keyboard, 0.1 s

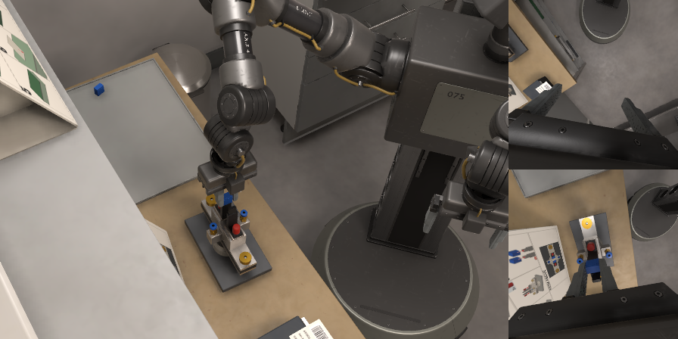R 8 1310 840, 0 100 0, 88 0 47, 22. L 435 1160 680, 0 100 0, 97 0 -25, 110. Base. Camera 1502, 4 82 57, 100 -5 0

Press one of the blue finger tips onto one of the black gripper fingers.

R> z15
